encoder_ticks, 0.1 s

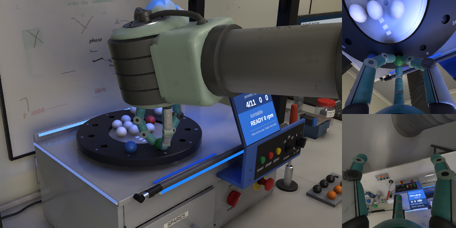R joints 106 9 -77 104 -114 125 145, 382 28 270, 0 0 -100, 0 100 0, 142, tips 0 -82 147, 71 41 147, -71 41 147. L joints 72 57 -67 64 -140 111 -74, 546 519 52, 3 2 -100, 74 -68 1, 18, tips 0 16 146, 15 -9 146, -15 -9 146. Torso joints 455. Camera -155 483 376, 93 2 -36, 3 -100 1
3257,2156,1167,3237,749,3467,3696,142,0,-82,147,71,41,147,-71,41,147,2868,2697,1287,2782,461,3313,1210,18,0,16,146,15,-9,146,-15,-9,146,455

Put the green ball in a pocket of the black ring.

3257,2156,1167,3237,749,3467,3696,142,0,-82,147,71,41,147,-71,41,147,2865,2697,1288,2782,461,3310,1213,3,0,7,142,4,-3,140,-4,-3,140,455
